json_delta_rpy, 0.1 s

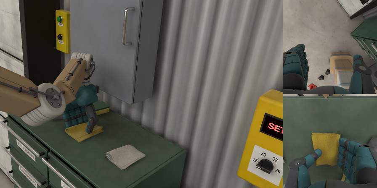R 550 -524 31, -3 -2 -100, 71 71 -4, 55, tips 0 -41 180, 43 39 183, 14 39 183, -14 39 183, -43 39 183. L 655 241 -13, 0 0 -100, 0 -100 0, 156, tips 0 97 180, 43 -93 183, 14 -93 183, -14 -93 183, -43 -93 183. Camera -474 -667 634, 91 -8 -40, -4 -99 9

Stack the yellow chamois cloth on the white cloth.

{"right": {"position": {"x": -0.1, "y": 0.0, "z": -1.2}, "grip": 0.37}}
